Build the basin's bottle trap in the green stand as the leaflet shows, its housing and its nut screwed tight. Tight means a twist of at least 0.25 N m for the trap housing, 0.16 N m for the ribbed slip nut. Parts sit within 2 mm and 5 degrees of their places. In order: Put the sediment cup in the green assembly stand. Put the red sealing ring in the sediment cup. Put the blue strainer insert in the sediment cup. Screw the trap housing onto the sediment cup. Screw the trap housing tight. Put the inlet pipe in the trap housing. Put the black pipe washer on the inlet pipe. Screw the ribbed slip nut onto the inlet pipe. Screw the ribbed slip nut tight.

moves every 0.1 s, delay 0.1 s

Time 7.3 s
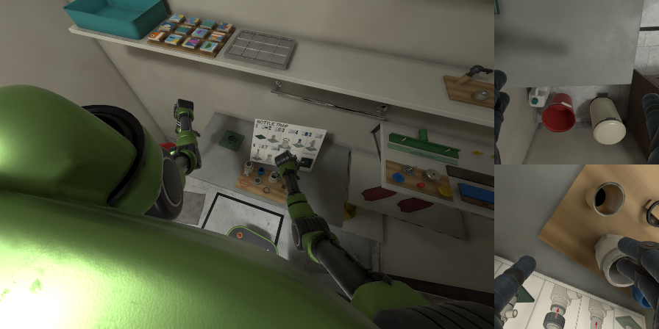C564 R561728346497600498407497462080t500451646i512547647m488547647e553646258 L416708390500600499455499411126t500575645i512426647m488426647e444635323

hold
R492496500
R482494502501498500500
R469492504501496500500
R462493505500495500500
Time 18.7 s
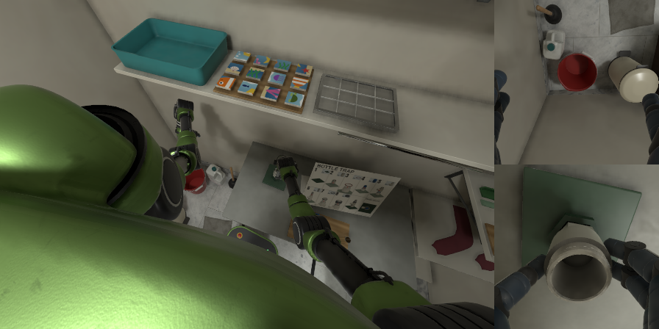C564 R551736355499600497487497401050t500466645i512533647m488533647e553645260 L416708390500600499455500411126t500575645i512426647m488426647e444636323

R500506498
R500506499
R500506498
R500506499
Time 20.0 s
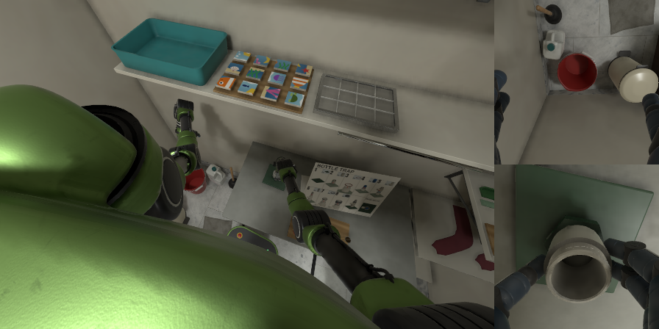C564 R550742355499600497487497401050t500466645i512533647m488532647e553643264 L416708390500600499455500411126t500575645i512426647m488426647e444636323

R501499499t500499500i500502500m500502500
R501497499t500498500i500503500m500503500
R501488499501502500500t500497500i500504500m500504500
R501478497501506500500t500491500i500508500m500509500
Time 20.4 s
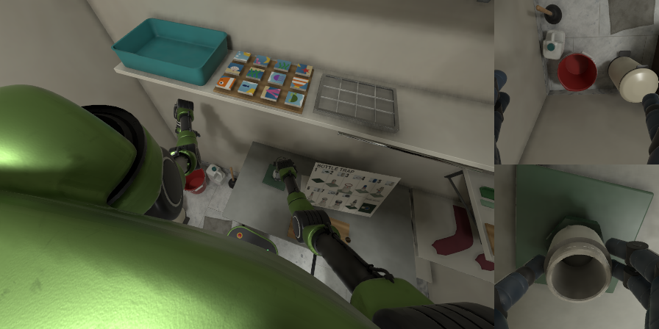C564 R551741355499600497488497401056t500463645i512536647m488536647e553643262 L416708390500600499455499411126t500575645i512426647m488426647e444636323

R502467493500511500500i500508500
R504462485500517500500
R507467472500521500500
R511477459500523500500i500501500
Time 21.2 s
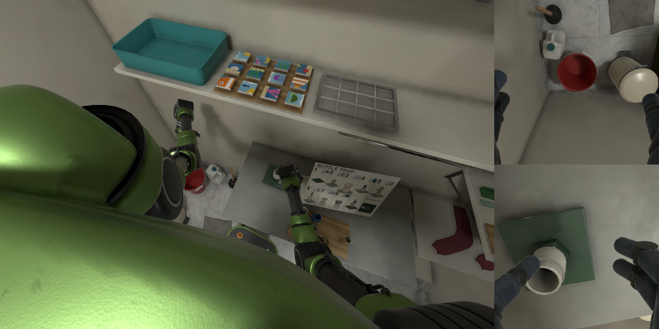C564 R556726336498600498448498414072t500455645i512544647m488543647e554652239 L416708390500600499455500411126t500575645i512426647m488426647e444636323

R515503447499523499500
R514504450500521499500
R512504457500518500500
R510503466500515500500
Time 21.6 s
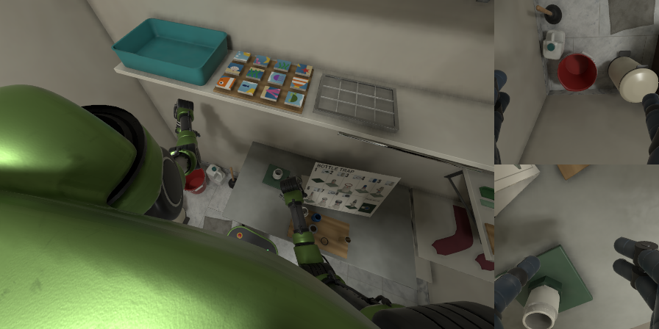C564 R561727317498600499426498433072t500455645i512544647m488543647e556655221 L416708390500600499455500411126t500575645i512426647m488426647e444635323

R506502479
hold
R501501496499501500500
hold
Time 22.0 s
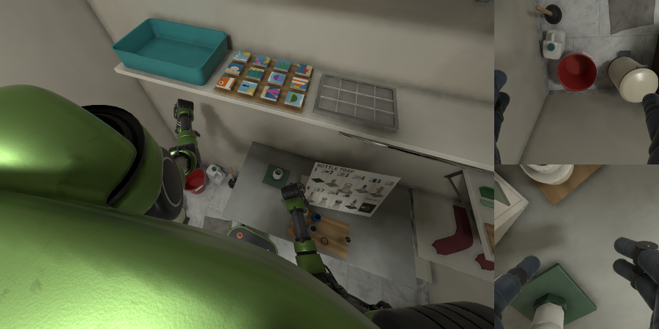C564 R562728312498600499421497439072t500455645i512544647m488543647e556655217 L416708390500600499455500411126t500575645i512426647m488426647e444635324

hold
hold
B496501500
B484504500
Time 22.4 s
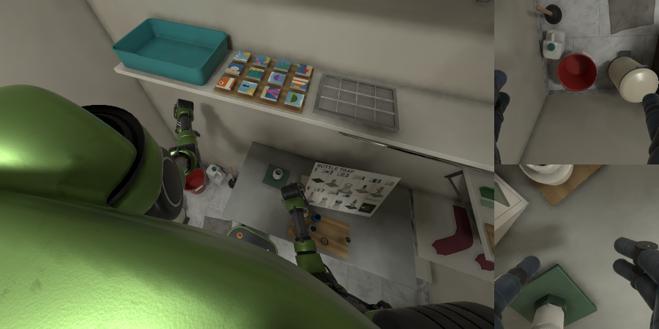C564 R562728311497600498421497439072t500455645i512544647m488543647e555655216 L415708390500600499455499411126t500575645i512426647m488426647e443635323

B470508500
B463511500
B467510500
B480506500
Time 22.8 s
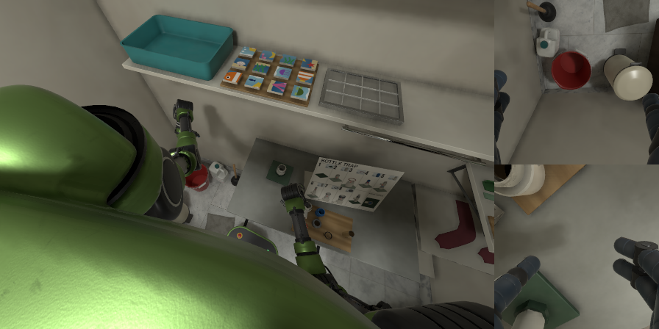C564 R561728311497600498421497439072t500455645i512544647m488543647e556655217 L415707389500600500455500411126t500575645i512426647m488426647e444636323

hold
hold
hold
R503501502
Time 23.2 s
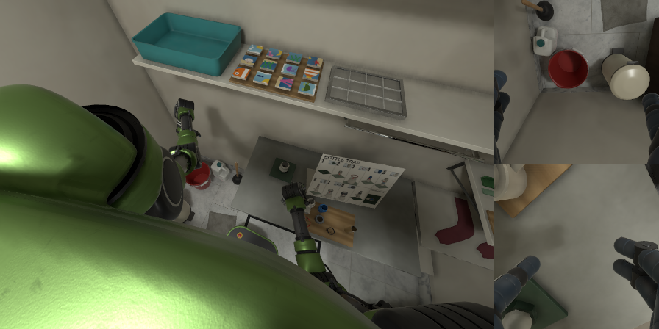C564 R563729312497600498421497439072t500455645i512544647m488543647e555655217 L416708390500600499455499411126t500575645i512426647m488426647e444635323

hold
hold
hold
hold
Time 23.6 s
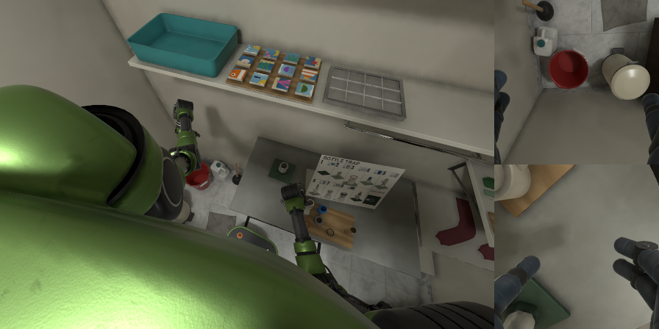C564 R562728311498600498421497439072t500455645i512544647m488543647e556655217 L415707390500600500455500411126t500575645i512426647m488426647e444636323

hold
hold
hold
hold
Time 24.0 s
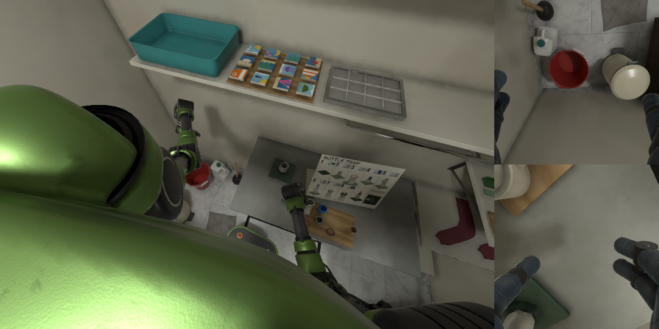C564 R562728312497600498421497439072t500455645i512544647m488543647e555655217 L415708390500600499455499411126t500575645i512426647m488426647e443635323

R505494489m500501500
R512491481t500498500i500502500m500502500
R522493469500501500500
R530500460m500502500
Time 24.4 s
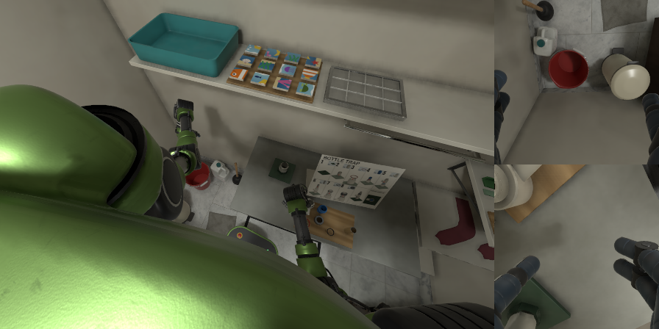C564 R565726308497600498421497439073t500454645i512545647m488544647e556655214 L416708390500600499455500411126t500575645i512426647m488426647e444636323

R536507452500502499500
R538513449
R536519449500502500500
R533523454500502500500
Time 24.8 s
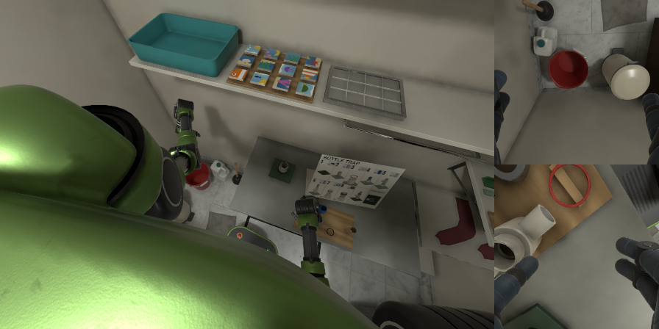C564 R577729293498600498419497441075t500453645i512546647m488546647e554654201 L415708390500600499455499411126t500575645i512426647m488426647e443635324

R525526464 L500499499
R517525475
R509518487501501499500
R504509494
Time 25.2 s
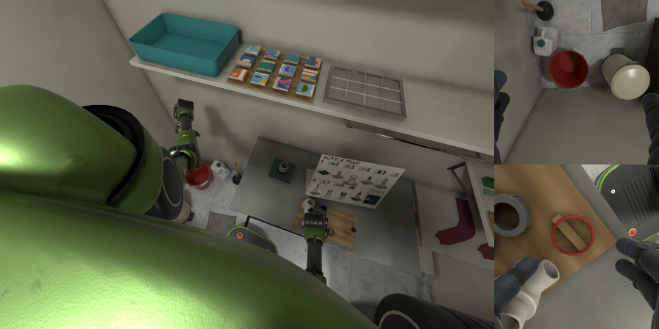C564 R585738281497600498418497442075t500453645i512546647m488546647e549652194 L416708391500600499455500411126t500575645i512426647m488426647e444635324

hold
R500500498500500500500
hold
hold
R501500499
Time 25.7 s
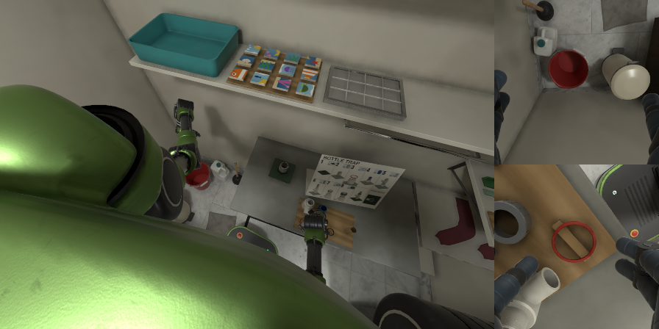C564 R585739281498600499418497442075t500453645i512546647m488546647e548652194 L416708391500600499455500411126t500575645i512426647m488426647e444635324

hold
R501504500
R502510502
R502518503
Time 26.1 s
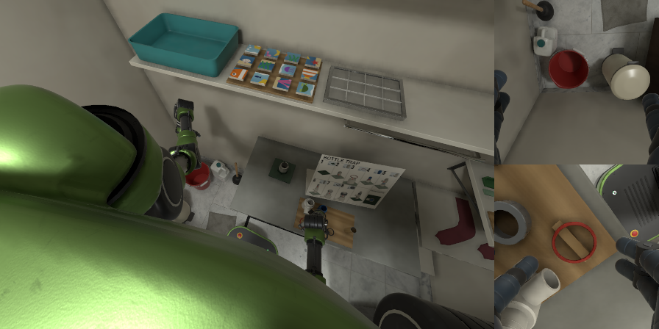C564 R585740281498600499418497443075t500453645i512546647m488546647e549652194 L416708391500600499455500411126t500575645i512426647m488426647e444635324

R502525502
R501526500
R501522499
R501515499
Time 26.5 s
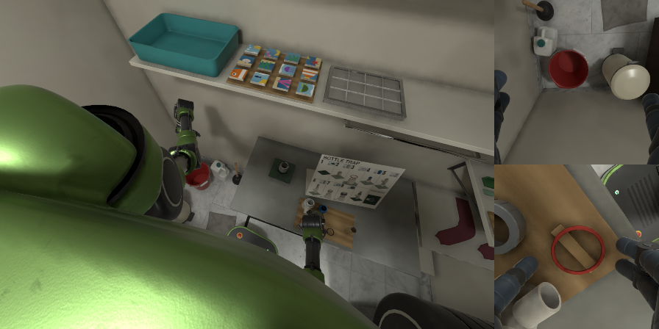C564 R586748282498600498418497442075t500453645i512546647m488546647e550653198 L416708391500600499455500411126t500575645i512426647m488426647e444635324

R501510498
R500505499
hold
R500501499
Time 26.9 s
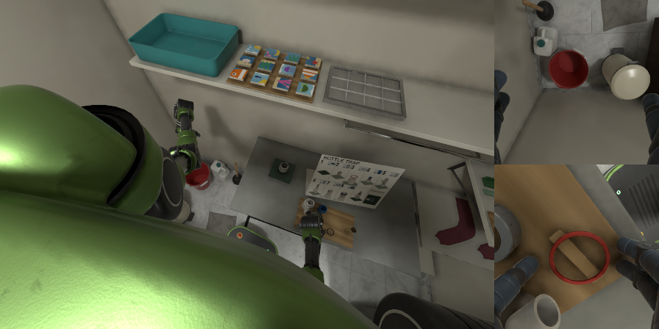C564 R586751282498600499418497443075t500453645i512546647m488546647e550653200 L416708391500600499455500411126t500575645i512426647m488426647e444635324

hold
Rt500509501i500492500m500492500
Rt500513501i500488500m500488500
Ri500488500m500488500
Rt500507500i500494500m500494500
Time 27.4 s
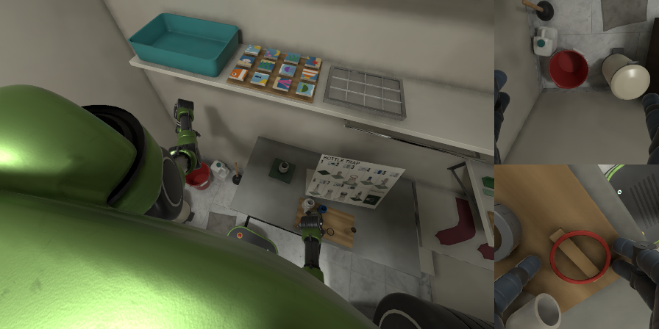C564 R586751282498600499418498443061t500460646i512538647m488538647e550653200 L416708391500600499455500411126t500575645i512426647m488426647e444635324

Rt500504499i500497499m500497499
Rt500509498i500494499m500494499
Rt500513498i500491499m500491499
Ri500492499m500492499
Rt500512498i500491499m500491499
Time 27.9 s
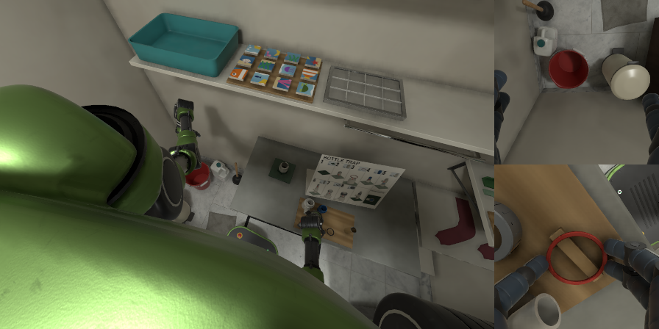C564 R586751282498600499418498442052t500464645i512533646m488533646e550653200 L416708391500600499455500411126t500575645i512426647m488426647e444635324

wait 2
R500490498
R500477498
R500461499
R499451501
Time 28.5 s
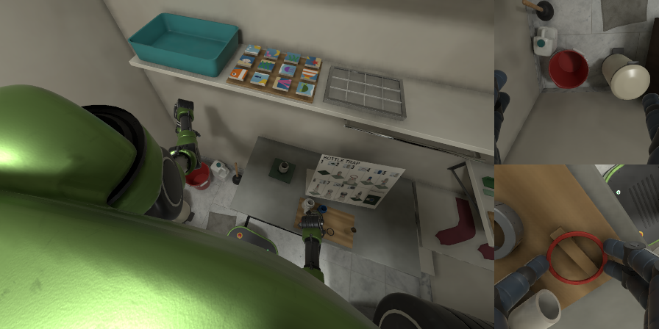C564 R586748282498600499418498443051t500465645i512533647m488533646e550653198 L416708391500600499455499411126t500575645i512426647m488426647e444635324

R496450513499500499500
R493455527498500499500
R489468544497500498500
R486479554497500499500
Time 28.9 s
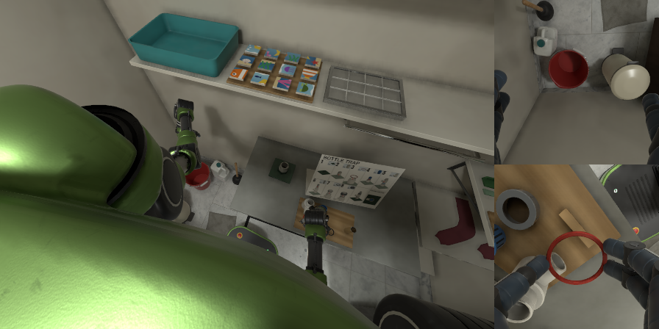C563 R585732286499600498418498443051t500465645i512533647m488533646e550652196 L416707391500600499455500411126t500575645i512426647m488426647e444635324

R484488560497500499500
R483492562497500499500
R483495562497500498500
R483497562
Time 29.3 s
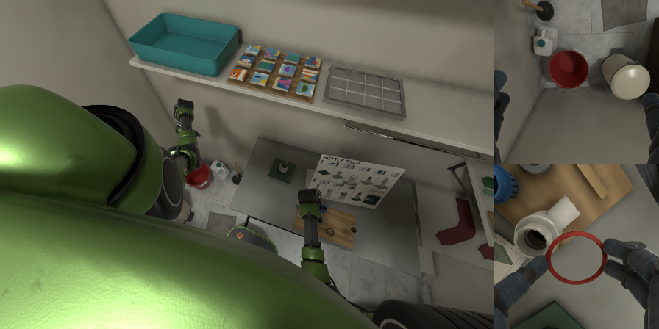C564 R580726305501600494418497443051t500465645i512533647m488533646e555655213 L416708391500600499455499411126t500575645i512426647m488426647e444635324

R483499562498500498500
R483501562
R484503560499500499500
R485505556
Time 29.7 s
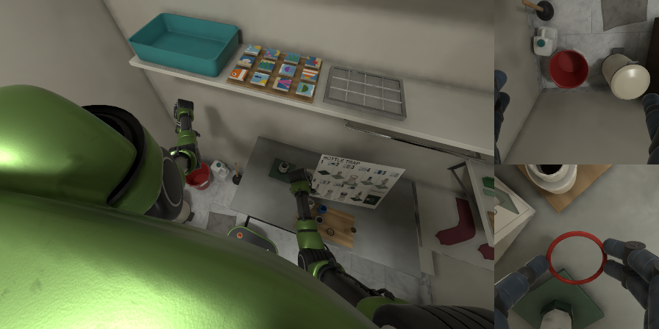C564 R573727330503600491418497443051t500465645i512533647m488533646e556652243 L416708390500600499455500411126t500575645i512426647m488426647e444635323

R487508546
R491509534
R495507519
hold
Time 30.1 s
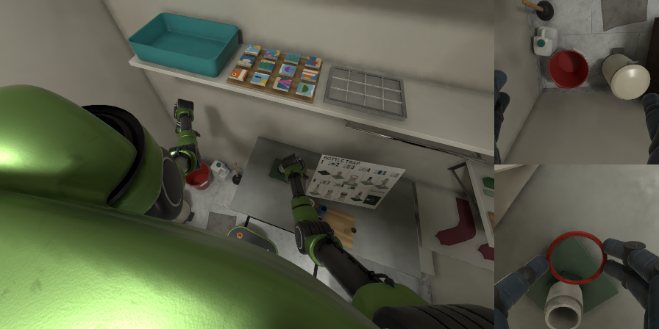C564 R569729344503599490418497443051t500465645i512533647m488533646e555646257 L416708390500600499455499411126t500575645i512426647m488426647e444635323

R499500501
hold
hold
hold
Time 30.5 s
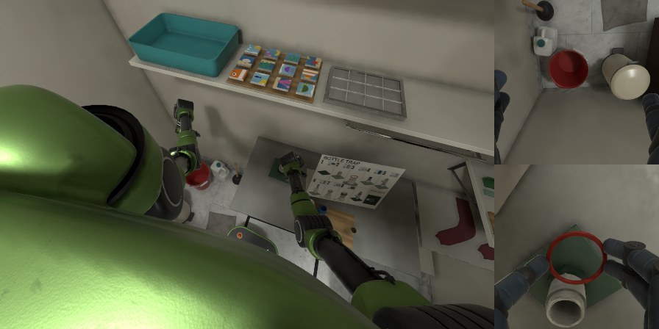C564 R569730347503600491418497443051t500465645i512533647m488533646e555645260 L416708390500600499455500411126t500575645i512426647m488426647e444636323

B503503500
B512512500
B523523500
B530530500
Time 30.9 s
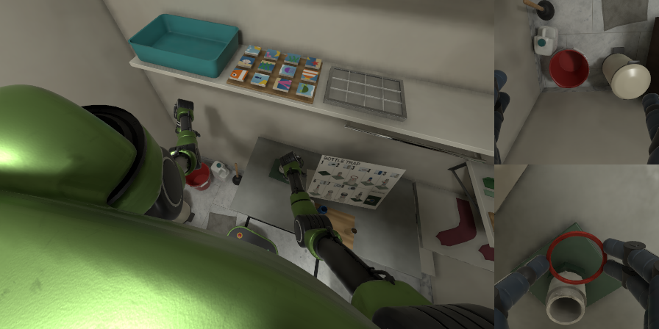C563 R568730348503600491418498443051t500465645i512533647m488533646e554645263 L415707391500600500455500411126t500575645i512426647m488426647e443635326

B531530500
B526525501
B515514501
hold
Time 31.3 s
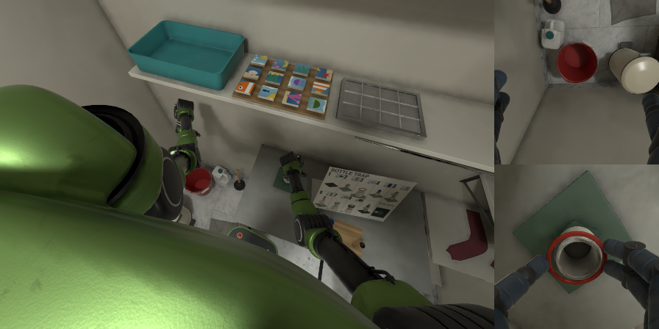C564 R569731346504599490418497443051t500465645i512533647m488533646e556644258 L416709389500600499455499411126t500575645i512426647m488426647e445635321

hold
hold
hold
hold
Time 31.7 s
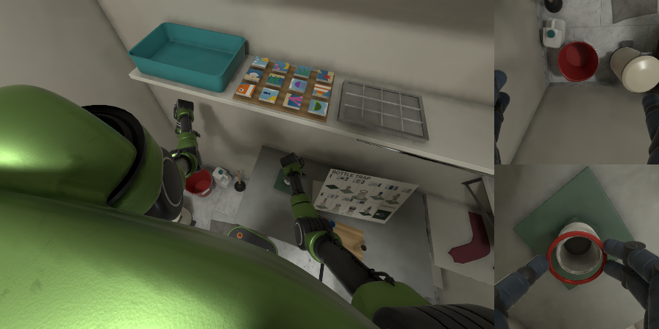C563 R569730347503600491418498443051t500465645i512533647m488533646e554646260 L416706390500600500455500411126t500575645i512426647m488426647e444637323

hold
hold
hold
hold
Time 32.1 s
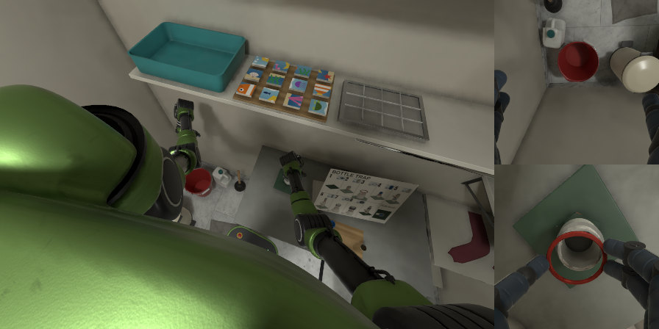C564 R569730346503599490418497443051t500465645i512533647m488533646e555644259 L416708390500600499455499411126t500575645i512426647m488426647e444635322

hold
R501498497500500500500
hold
R500501501 L500501501
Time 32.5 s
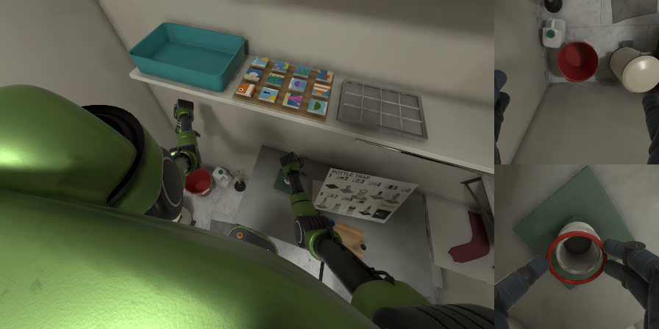C563 R569730347503600491418497443051t500465645i512533647m488533646e554645261 L415707391500600500455500411126t500575645i512426647m488426647e443635324

R499501499 L500500500
R499501496
R500500494
R500501494
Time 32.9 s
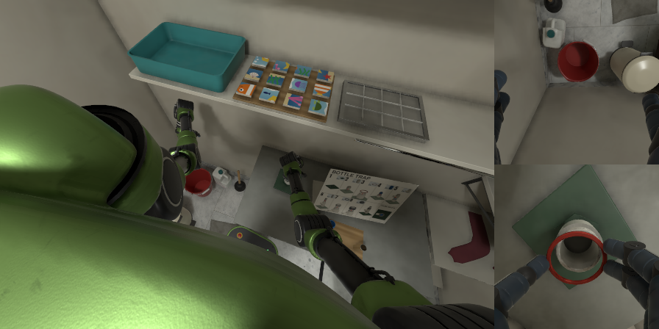C564 R569730346503599490418497443051t500465645i512533647m488533646e555645259 L416708390500600499455499411126t500575645i512426647m488426647e444636322

hold
hold
hold
hold
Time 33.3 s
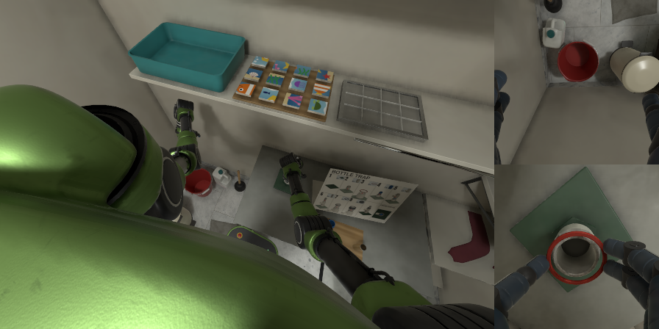C564 R568731346503599491418497443051t500465645i512533647m488533646e554645260 L416707390500600499455500411126t500575645i512426647m488426647e444636323

hold
R500499499
R499501501
R498502502t500510499i500491498
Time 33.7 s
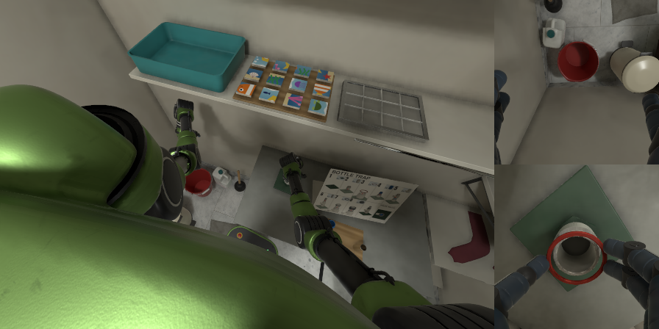C564 R568731346503599490418497443051t500465645i512533647m488533646e555645259 L416708390500600499455499411126t500575645i512426647m488426647e444636323

R499504501
R500505499
R502505497
R502505497
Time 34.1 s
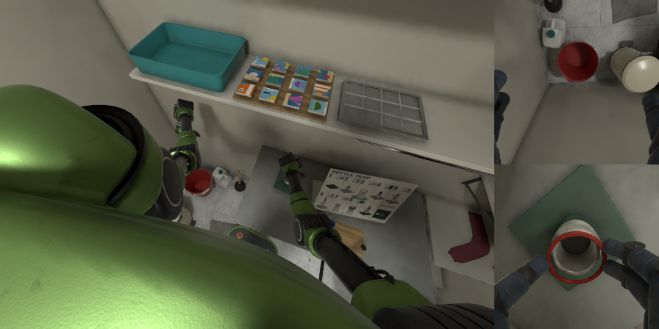C564 R568733346503599490418497443051t500464645i512533646m488533646e554644261 L416708390500600499455499411126t500575645i512426647m488426647e444636323

R502505497501500501500
R502505497503500502500
R501505498504500503500
R501506498505500504500
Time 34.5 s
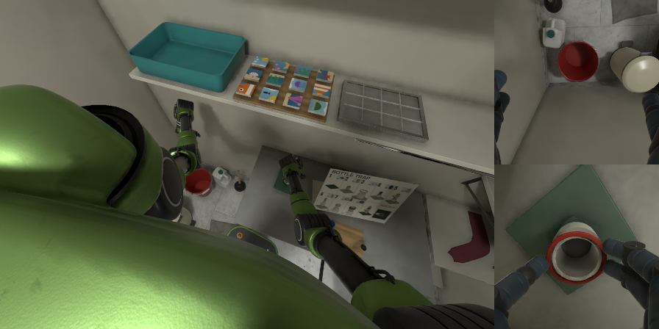C564 R568734346503600491418497443051t500464645i512533646m488533646e555644261 L416708390500600499455500411126t500575645i512426647m488426647e444636323

R501507498506500505500
R501507498506500505500
R501499499500500500500
hold
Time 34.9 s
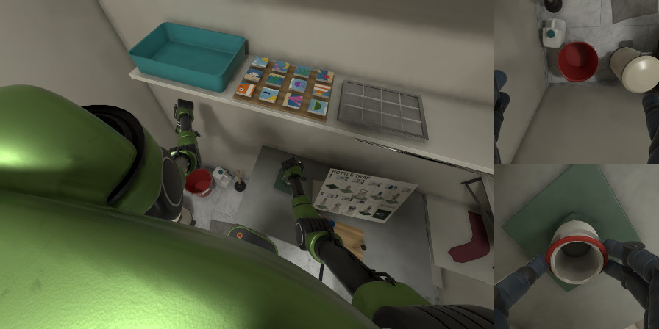C564 R568736346497600498418497443050t500465645i512531646m488533646e556646257 L416708390500600499455500411126t500575645i512426647m488426647e444636323

R500497499i500494499m500490498
hold
hold
hold
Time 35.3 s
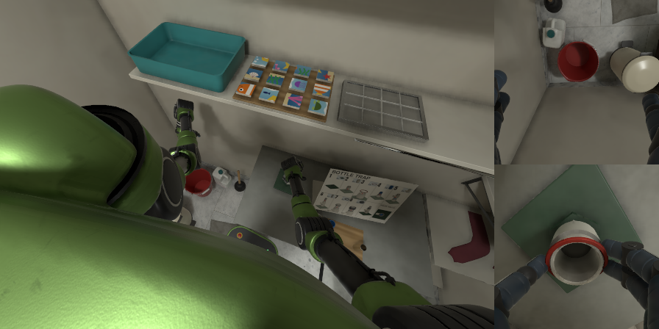C564 R568736346499600496418497443049t500465645i512531646m488533646e555646258 L416708390500600499455499411126t500575645i512426647m488426647e444635323

Rm500491498
Rt500505499i500497499m500496499
Rt500499500i500501500m500500501
Rt500498500i500502500m500501500
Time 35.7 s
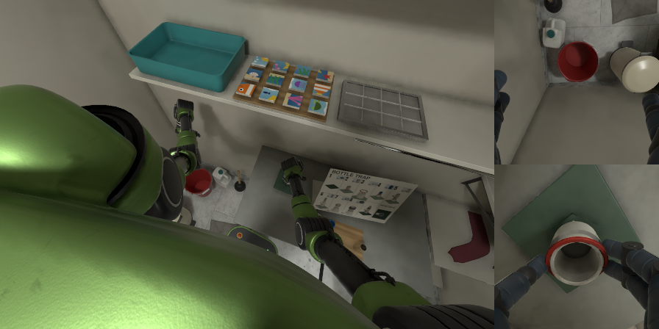C564 R568736346499600496418497443050t500465645i512531646m488533646e555646258 L416708390500600499455500411126t500575645i512426647m488426647e444636323

Rt500497500i500503500m500502500
Rt500497500i500503500m500504500
Rt500492500i500510500m500509500
Rt500491500i500513500m500511500
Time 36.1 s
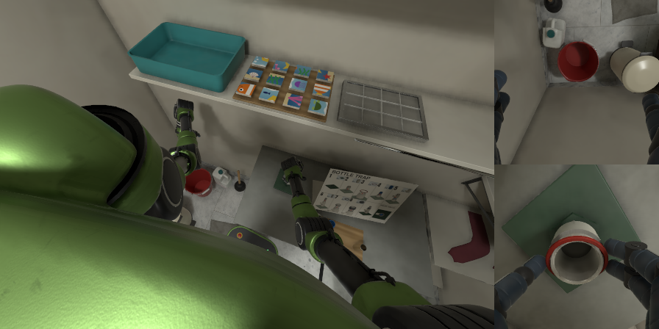C564 R568736346499600496418497443057t500461645i512535646m488536646e555646258 L416708390500600499455500411126t500575645i512426647m488426647e444636323

Ri500510500m500508500
hold
hold
R500498499
R500496499
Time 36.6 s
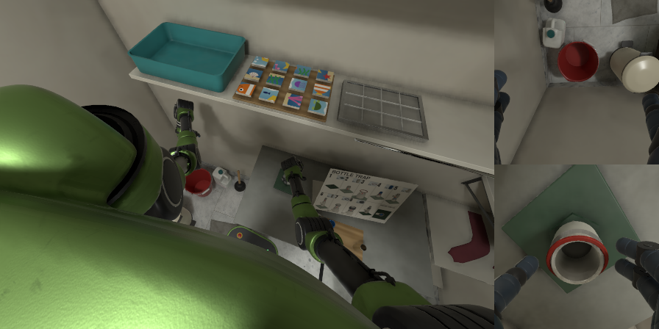C564 R568736346499600496418497443075t500453645i512545646m488545647e555646258 L416708390500600499455500411126t500575645i512426647m488426647e444636323

R500493498
R501489498501500500500
R501486498
R501484498501500501500
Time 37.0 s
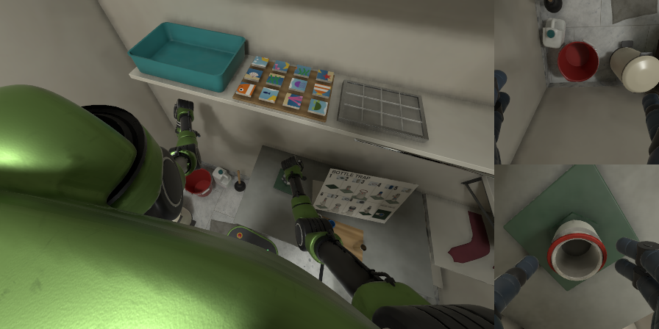C564 R568734346499600496418497443075t500453645i512546646m488545647e555646257 L416708390500600499455500411126t500575645i512426647m488426647e444636323

R500485499502500501500
R500487499
R500491498
hold
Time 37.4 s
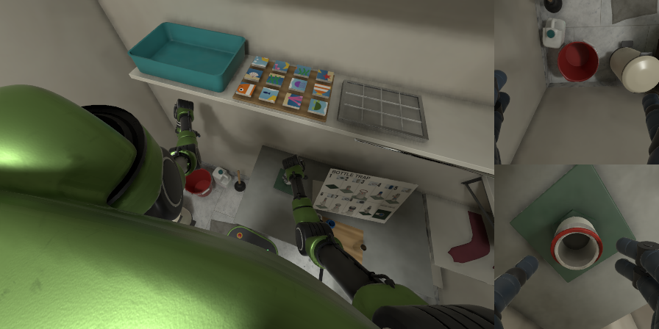C564 R568729346498600498418497443075t500453645i512546646m488545647e556648254 L416708390500600499455499411126t500575645i512426647m488426647e444636323

hold
hold
R501500499
R501502499498500499500
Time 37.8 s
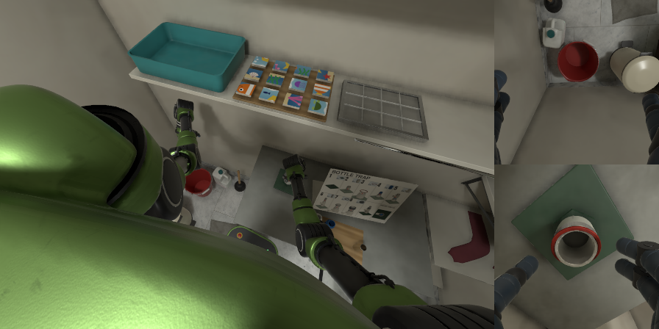C564 R568728346498600498418497443075t500453645i512546646m488545647e556648253 L416708390500600499455500411126t500575645i512426647m488426647e444636323

R500505500496500497500
R499508500493500495500
R499511500490500494500
R499511500491500495500
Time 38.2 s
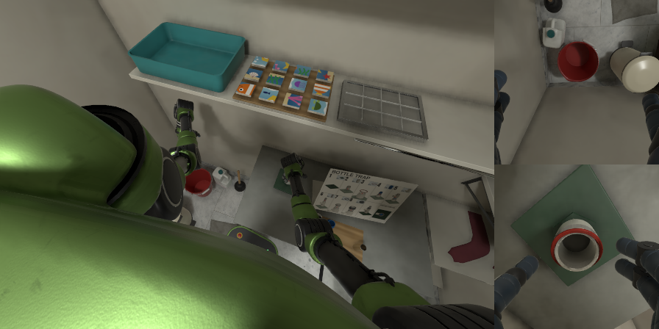C564 R568731346503600491418497443075t500453645i512546646m488545647e554645260 L416708390500600499455500411126t500575645i512426647m488426647e444636323

R499510500492500496500
R500509499
R501507498
R501505497
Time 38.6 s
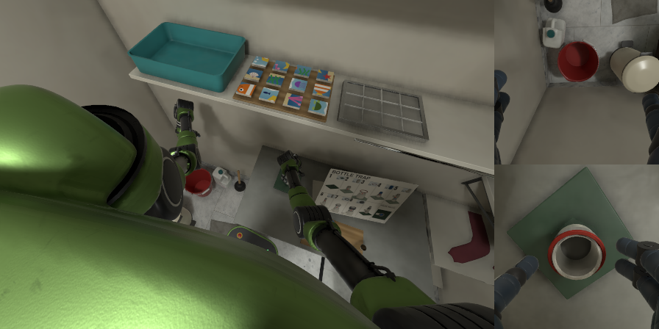C564 R568734346506598483418496443075t500453645i512546646m488545647e554641267 L416708390500600499455499411126t500575645i512426647m488426647e444636323

R500503498
R500502499
hold
hold
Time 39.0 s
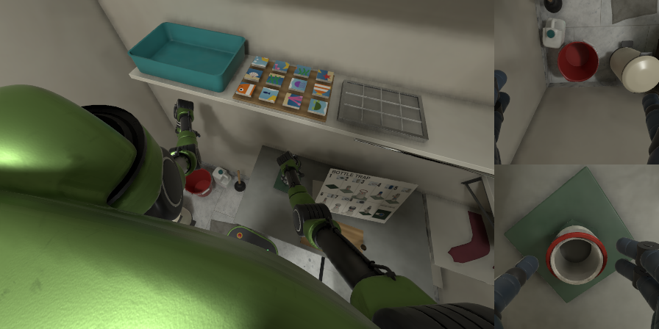C564 R568735346506598483418496443075t500453645i512546646m488545647e553640268 L416708390500600499455500411126t500575645i512426647m488426647e444636323

Rt500504500i500495500m500496500
Rt500512500i500487500m500488500
Rt500512500m500488500
Rt500512500i500489500m500488500
